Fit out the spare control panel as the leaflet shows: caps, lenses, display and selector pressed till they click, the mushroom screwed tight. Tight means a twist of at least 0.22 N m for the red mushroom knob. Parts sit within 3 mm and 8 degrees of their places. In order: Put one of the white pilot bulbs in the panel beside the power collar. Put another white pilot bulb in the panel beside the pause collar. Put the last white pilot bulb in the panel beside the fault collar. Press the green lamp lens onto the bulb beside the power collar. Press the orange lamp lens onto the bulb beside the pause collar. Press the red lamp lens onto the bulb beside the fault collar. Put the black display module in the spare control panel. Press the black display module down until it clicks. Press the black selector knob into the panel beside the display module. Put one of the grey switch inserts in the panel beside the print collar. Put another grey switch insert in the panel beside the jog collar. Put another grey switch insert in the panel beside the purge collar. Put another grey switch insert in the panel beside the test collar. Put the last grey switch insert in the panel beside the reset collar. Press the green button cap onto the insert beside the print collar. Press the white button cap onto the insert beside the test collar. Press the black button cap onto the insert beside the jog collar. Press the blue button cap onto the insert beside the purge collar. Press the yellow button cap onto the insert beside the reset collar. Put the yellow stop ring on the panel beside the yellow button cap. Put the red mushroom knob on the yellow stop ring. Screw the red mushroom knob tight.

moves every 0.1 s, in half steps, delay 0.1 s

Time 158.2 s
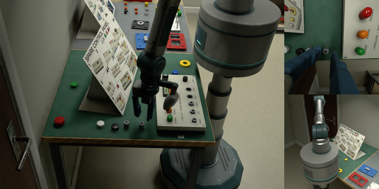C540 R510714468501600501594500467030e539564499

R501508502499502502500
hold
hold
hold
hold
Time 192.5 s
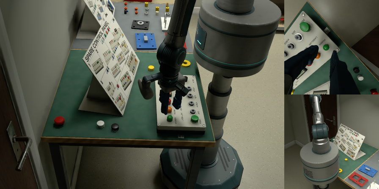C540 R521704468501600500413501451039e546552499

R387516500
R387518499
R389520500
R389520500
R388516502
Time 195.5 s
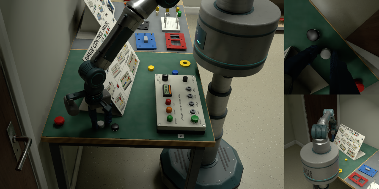C540 R461727469500600500413500451039e521600511

hold
R503498503500500500461
hold
R503496503
hold
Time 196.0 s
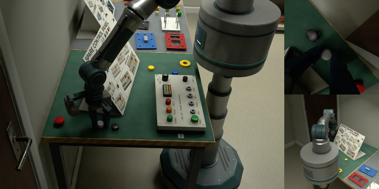C540 R461727469500600500413500451029e521601511

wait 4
R503496503
hold
hold
hold
R503482503
R507466504
R523444506
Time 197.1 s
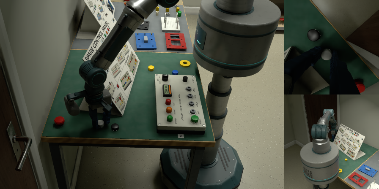C540 R461726469500600500413500451028e521600511

R549434510
R580438516
R604454521
R616468530
R615472534
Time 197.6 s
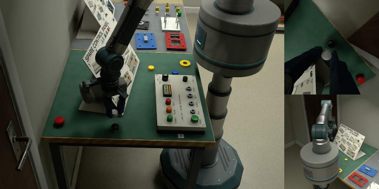C540 R481712473499600500413499451028e527571509

R613474541
R612476546
R610476553
R608476555
R607476558
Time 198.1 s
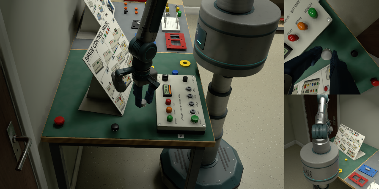C540 R508707484499600500413499451028e535553508

R607478558
R607478558
R607478556
R608478553
R608482553
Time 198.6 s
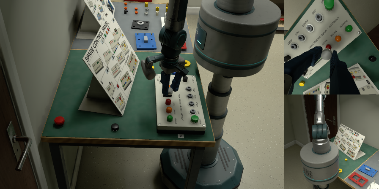C540 R535701497500600500413499451028e545542507

R607496551
R600512547
R570534531
R534548515
R508544506
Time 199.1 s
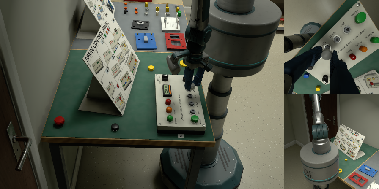C540 R555707506500600500413500451028e550547499

R501526504
R501508504
hold
hold
hold
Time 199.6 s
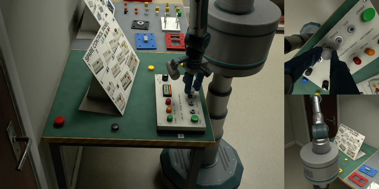C540 R555710506500600500413500451028e549551497

hold
hold
R501500502
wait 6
R502500501
R502504501
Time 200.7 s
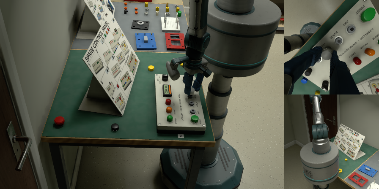C540 R554711506500600500413500451028e549552497

R501508502
R501510502
R501510502
R502510501
R502510501
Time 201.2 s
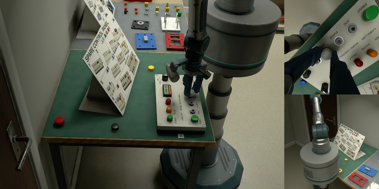C540 R554714506500600500413500451028e548555496

R502510501
R501508502
R501508502
R501508502498500501500
hold
